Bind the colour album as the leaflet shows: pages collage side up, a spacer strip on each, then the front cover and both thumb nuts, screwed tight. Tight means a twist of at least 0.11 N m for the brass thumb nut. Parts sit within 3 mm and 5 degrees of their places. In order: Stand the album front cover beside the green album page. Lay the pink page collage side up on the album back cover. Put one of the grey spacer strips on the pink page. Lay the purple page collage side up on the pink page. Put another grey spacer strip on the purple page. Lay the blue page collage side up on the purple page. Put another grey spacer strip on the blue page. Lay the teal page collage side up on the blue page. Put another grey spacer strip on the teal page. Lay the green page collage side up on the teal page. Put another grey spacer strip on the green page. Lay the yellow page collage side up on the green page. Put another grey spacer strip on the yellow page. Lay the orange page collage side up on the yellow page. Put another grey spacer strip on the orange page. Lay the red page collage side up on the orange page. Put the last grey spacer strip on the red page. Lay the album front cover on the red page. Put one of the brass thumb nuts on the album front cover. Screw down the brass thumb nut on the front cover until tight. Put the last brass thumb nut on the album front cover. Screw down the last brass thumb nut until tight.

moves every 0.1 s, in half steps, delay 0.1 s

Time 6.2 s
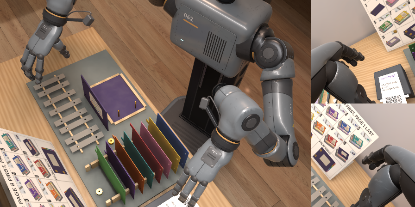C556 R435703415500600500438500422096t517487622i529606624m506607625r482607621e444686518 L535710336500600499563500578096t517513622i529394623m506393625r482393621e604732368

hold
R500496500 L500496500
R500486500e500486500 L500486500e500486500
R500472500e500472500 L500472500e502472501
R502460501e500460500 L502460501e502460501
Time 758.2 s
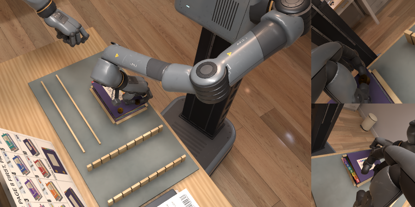C556 R439732468501600500594499465018t517522608i526570609m506544575r487540566e454655543 L498765429502600502407503463006t517471608i525442609m506455564r487458557e543678389

hold
hold
Lt500497499i499506497r500499500
Lt500499499i500502499r500499500
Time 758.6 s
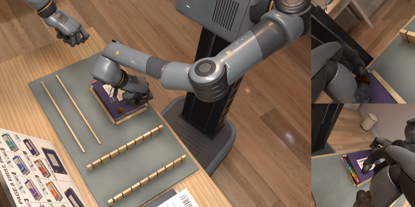C556 R439732468501600500594499465018t517522608i526570609m506544575r487540566e454655543 L498765429502600501406502467006t517471608i525442609m506455564r486458557e543678389

Lt500501500i500499500r500501500
Lt500502500i500499500r500501500
Lt500502500i500498500
Lt500503500i500498500
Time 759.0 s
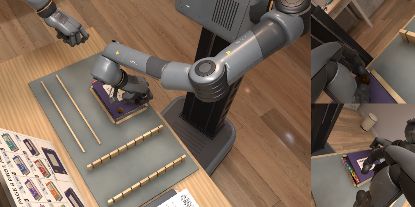C556 R439732468501600500594499465018t517522608i526570609m506544575r487540566e454655543 L498765429502600501406502467009t517473608i525440610m506455564r487458557e543678389

Lt501505500i501493500m500500502r500500502
Lt501506500i501490500m500501505r500501505
Lt500503499i501492499m500502507r500502506
Lt500500499m500501507r500501506
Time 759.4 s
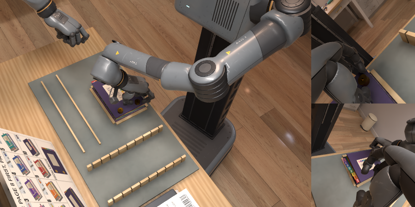C556 R439732468501600500594499465018t517522608i526570609m506544575r487540566e454655543 L498765429502600501406502467018t518479608i526432610m506456567r487459560e543678389

Lm500500506r500500505
Lt500499500
L500500500500496500500r500500502
L499500502500486500500
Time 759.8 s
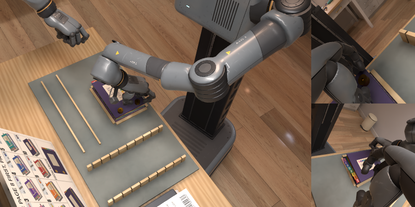C556 R439732468501600500594499465018t517522608i526570609m506544575r487540566e454655543 L498765429502600501406502466018t517478607i526430609m506456574r487460566e543678389

L498500499500476500500
L498500499500470500500
L500498500501466498500
L499498502500464500500e515498481
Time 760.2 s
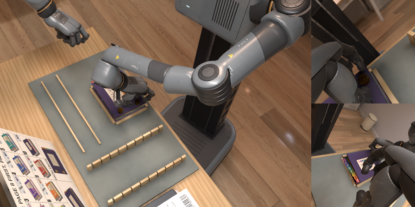C556 R439732468501600500594499465018t517522608i526570609m506544575r487540566e454655543 L498765429502600502415503447018t517478607i526430609m506456574r487460567e546680386

L498500499500464500500e516496479
L498500499502466501500e519498479
L500498500502466501500
L500498500500464500500
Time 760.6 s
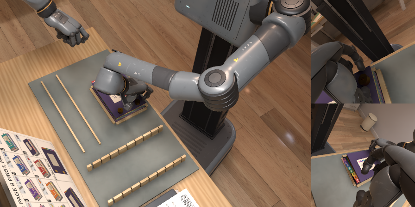C556 R439732468501600500594499465018t517522608i526570609m506544575r487540566e454655543 L497765429501600502432502426018t517478607i526430609m506456574r487460567e550679382

L500500500500464500500
L498500499500466500500
L498498499502466501500
L498498499502464501500e523494479
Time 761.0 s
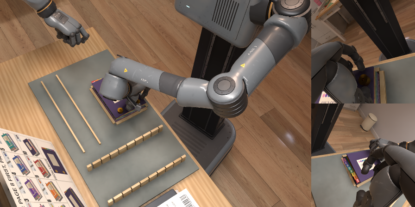C556 R439732468501600500594499465018t517522608i526570609m506544575r487540566e454655543 L497765429501600502451502413018t517478607i526430609m506456574r487460567e554679378

L498500499500464500500
L500500500500466500500
L500500500500466500500
L499500497500464500500
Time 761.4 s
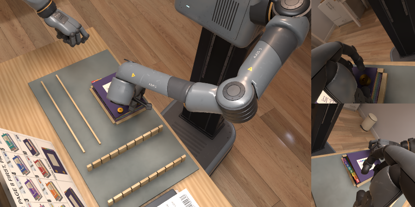C556 R439732468501600500594499465018t517522608i526570609m506544575r487540566e454655543 L497764429500600502479502402018t517478607i526430609m506456574r487460567e560678373

L499500497502464501500
L501500498502464501500e524488482
L501500498500466500500
L499500497500466500500
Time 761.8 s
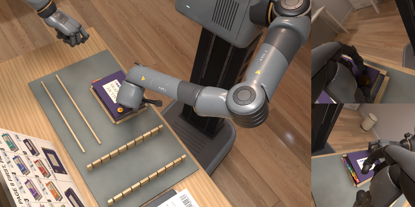C556 R439732467501600500594499465018t517522608i526570609m506544575r487540566e454655543 L497764428500600502506502400018t517478607i526430609m506456574r487460567e565676369

L498500499500464500500
L499500497499464502500
L500500500499466502500
L500500500500466500500e507472492
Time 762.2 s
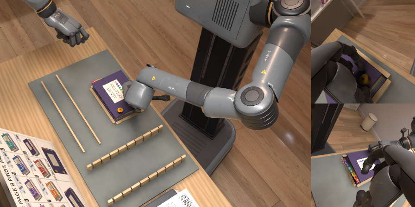C556 R439732468501600500594499465018t517522608i526570609m506544575r487540566e454655543 L496765428499600502532502405018t517478607i526430609m506456574r487460567e569673367

L499500497500464500500e504468493
L499500497499464502500e504470493
L501500498500466500500e508482493
L501498498502466501500e523508492
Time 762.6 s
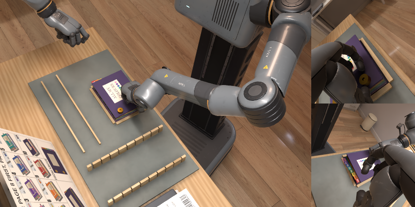C556 R439732468501600500594499465018t517522608i526570609m506544575r487540566e454656543 L496765427499600501556502417018t517478607i526430609m506456574r487460567e570667365

L501500498502464501500e545542489
L504502500502464501500
L501500498500464500500
L499498497499464502500
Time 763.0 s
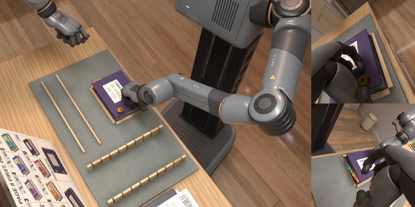C556 R439732467501600500594499465018t517522608i526570609m506544575r487540566e454655543 L496764427498600502576502435018t517478607i526430609m506456574r487460567e581678364

L501500498499464502500
L501502498500464500500
L501500498500466500500
L501500498499466502500
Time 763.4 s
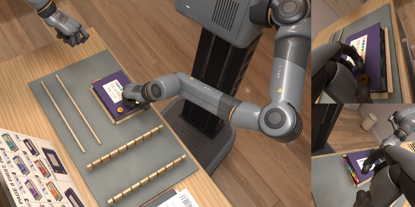C556 R439732468501600500594499465018t517522608i526570609m506544575r487540566e454655543 L496764427498600501590502457018t517478607i526430609m506456574r487460567e590691367

L501500498499464502500
L500500500500464500500
L500500500500464500500
L501500498497466501500
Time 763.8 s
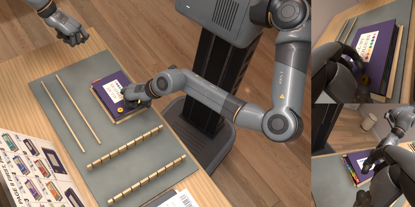C556 R439732468501600500594499465018t517522608i526570609m506544575r487540566e454655543 L496764426498600501599502483018t517478607i526430609m506456574r487460567e595702372

L503502499499466502500e510532524
L503502499500464500500e507530525
L502502501500464500500
L502500501500466500500
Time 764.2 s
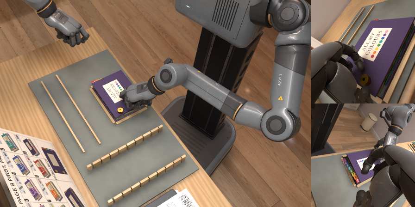C556 R439732467501600500594499465018t517522608i526570609m506544575r487540566e454655543 L497764426498600500600502507018t517478607i526430609m506456574r487460567e597707376

L501500498498466499500
L503500499498464499500
L502500501500464500500
L502500501500466500500
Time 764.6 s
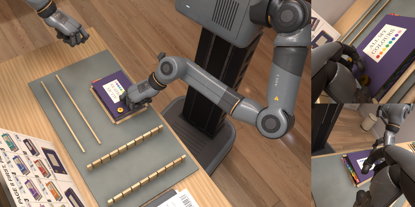C556 R439732468501600500594499465018t517522608i526570609m506544575r487540566e454655543 L497764426498600499593502536018t517478607i526430609m506456574r487460567e597716384

L502500501498466499500e487522527
L502500501498466499500e484522528
L500500500498466499500e485522531
L502500501500464500500e486522533
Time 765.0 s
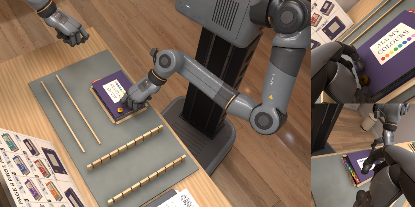C556 R439732468501600500594499465018t517522608i526570609m506544575r487540566e454655543 L498764426499600499581502559018t517478607i526430609m506456574r487460567e594721391

L502500501499464502500
L502500501498466499500
L502500501498466499500
L502500501500464500500
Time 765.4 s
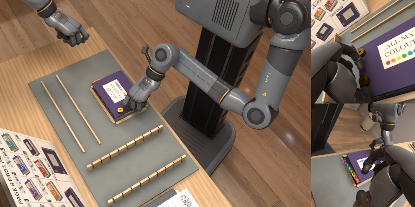C556 R439732468501600500594499465018t517522608i526570609m506544575r487540566e454655543 L498764426499600498563502578018t517478607i526430609m506456574r487460567e591725399

L503502499500466500500
L503502499500472500500
L502500501500480500500
L500500500498490499500
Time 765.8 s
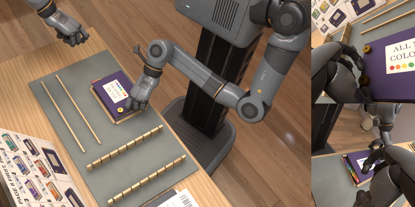C556 R439732468501600500594499465018t517522608i526570609m506544575r487540566e454655543 L498765426499600498546502589018t517478607i526430609m506456574r487460567e589728404

L500500500
hold
hold
Lt500495500i500505500
hold
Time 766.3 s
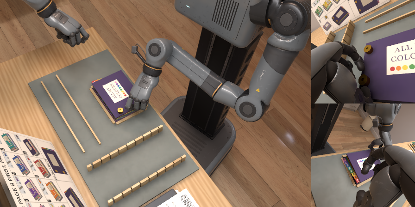C556 R439732468501600500594499465018t517522608i526570609m506544575r487540566e454655543 L498765426500600497544503590017t517477607i526431609m506456574r487460567e588728406

L500502500i500505500
Lt500498500i500505500
Li500505500
Lt500503500i500505500
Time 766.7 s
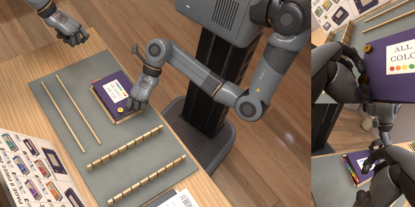C556 R439732468501600500594499465018t517522608i526570609m506544575r487540566e454655543 L498765426500600497544503590009t517473608i525438609m506456574r487460567e588728406

Li500505500
Li500505500
Lt500499500i500500499
Lt500496499i500502498m500500499r500500499
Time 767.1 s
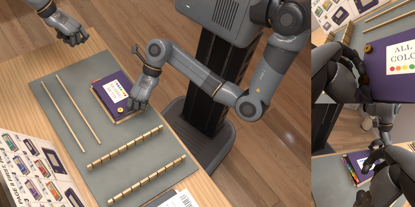C556 R439732467501600500594499465018t517522608i526570609m506544575r487540566e454655543 L498765426500600497544503590010t517476607i525442609m506456574r487460567e588728406

Lt501492498i500505497m500500497r500500497
Lt501491497i500508496
Lm500500497r500500497
Lt500492498i499510496m500500497r500500497
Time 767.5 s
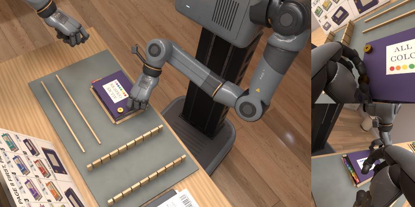C556 R439732468501600500594499465018t517522608i526570609m506544575r487540566e454655543 L498765426500600497544503590005t518471607i525442608m506456572r487460564e588728406

Lt501492497i499510495m500500497r500500497
L501500498m500500497r500500497
Li499510494m500500497r500500497
Lt501491496m500500497
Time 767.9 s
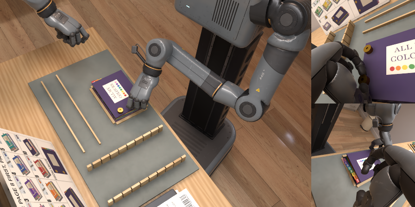C556 R439732468501600500594499465018t517522608i526570609m506544575r487540566e454655543 L498765426499600497544503590005t517471608i525442609m506456568r487460560e588728406

Li499511494m500500497r500499498
hold
hold
L501500498502506501500m500499499r500499499
L501500498502514501500e506492478
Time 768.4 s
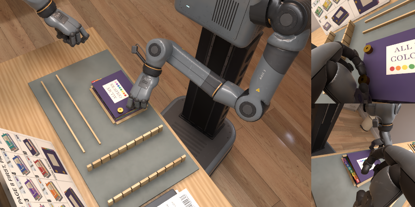C556 R439732468501600500594499465018t517522608i526570609m506544575r487540566e454655543 L498765426499600497544503590005t517471608i525442609m506456564r487459558e589728405

L501500498500524500500
L499500497500530500500
L499500497500534500500
L499500497500534500500
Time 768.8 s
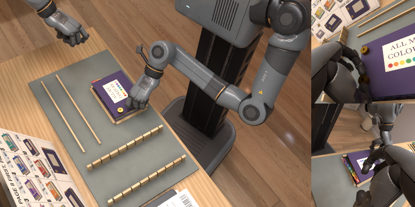C556 R439732468501600500594499465018t517522608i526570609m506544575r487540566e454655543 L498765426499600497557503582005t517471608i525442609m506455564r487458557e590726400

L499500497501534498500
L499500497501534498500
L498500499502534501500e514476462
L498500499502534501500
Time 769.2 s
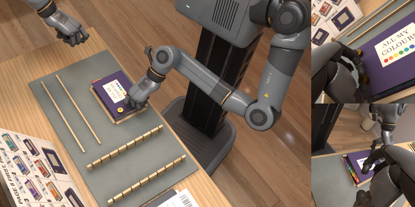C556 R439732468501600500594499465018t517522608i526570609m506544575r487540566e454655543 L498765426499600498576502565005t517471608i525442609m506455564r487458557e593723394

L499500497500536500500
L499500497500536500500
L498500499500534500500
L498500499500534500500
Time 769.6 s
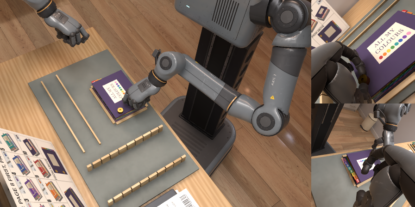C556 R439732468501600500594499465018t517522608i526570609m506544575r487540566e454655543 L497765426498600498590503543005t517471608i525442609m506455564r487458557e596717386

L498500499502534501500
L498500499503534499500e503466467
L498500499501534498500e498464467
L498500499500534500500e498466471
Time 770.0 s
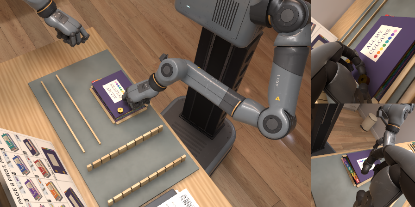C556 R439732468501600500594499465018t517522608i526570609m506544575r487540566e454655543 L497765426497600499598503519005t517471608i525442609m506455564r487458557e597712380

L498500499500534500500e498468471
L498500499500536500500
L498500499500536500500
L498500499500532500500
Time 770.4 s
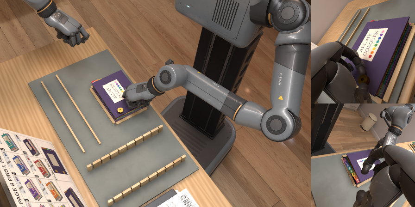C556 R439732468501600500594499465018t517522608i526570609m506544575r487540566e454655543 L497765427497600499600503490005t517471608i525442609m506455564r487458557e596703373

L498500499501526498500
L498500499501520498500
hold
hold
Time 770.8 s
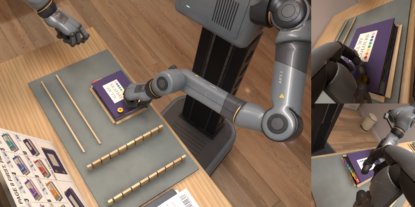C556 R439732468501600500594499465018t517522608i526570609m506544575r487540566e454655543 L497765427498600500596502473005t517471608i525442609m506455564r487458557e594698370

L501500498500506500500
L500500500500514500500
L498500499500522500500
L498500499500528500500
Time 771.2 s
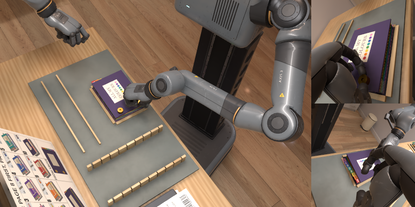C556 R439732468501600500594499465018t517522608i526570609m506544575r487540566e454655543 L497765427497600500595503469005t517471607i525442609m506455564r487458557e593697369

L500500500500530500500
L500500500500532500500
L498502499501534498500t502491496i499511493r500499499
L498502499499532497500
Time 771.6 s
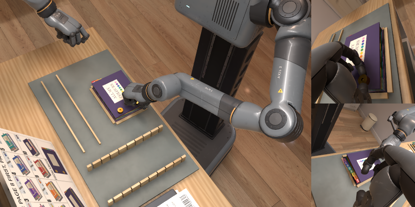C556 R439732468501600500594499465018t517522608i526570609m506544575r487540566e454655543 L496765427497600501586503449005t517471607i525442609m506455564r487458557e588688366

L500500500498532499500e448434491
L500500500500532500500e445428496
L500500500501532498500
L502500501500530500500
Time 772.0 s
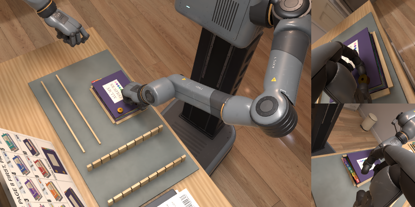C556 R439732468501600500594499465018t517522608i526570609m506544575r487540566e454655543 L496765427498600502569503428005t517471607i525442609m506455564r486457556e574670364

L502500501498524499500
L500500500498516499500e457450515
L500500500500510500500
hold
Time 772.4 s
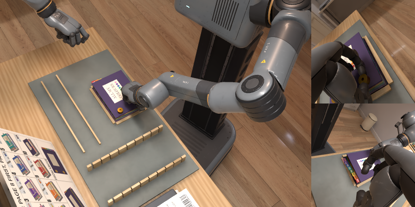C556 R439732468501600500594499465018t517522608i526570609m506544575r487540566e454656543 L496765427498600502557503418005t518471607i525442609m506455564r486457556e566661367

hold
hold
L500500500498504499500
L500500500498510499500
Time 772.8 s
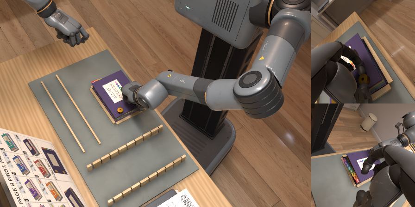C556 R439732468501600500594499465018t517522608i526570609m506544575r487540566e454656543 L496765427498600502556503417005t518471607i525442609m506455564r486457556e565660367

L500500500500516500500
L500500500500522500500
L502500501500524500500
L501498503501524498500
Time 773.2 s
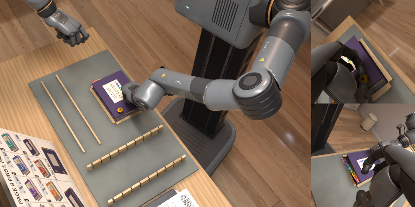C556 R439732468501600500594499465018t517522608i526570609m506544575r487540566e454656543 L496765428498600502545502411006t518471608i525442609m506455564r486457556e566665367

L501498503501520498500
L502500501500514500500
hold
hold
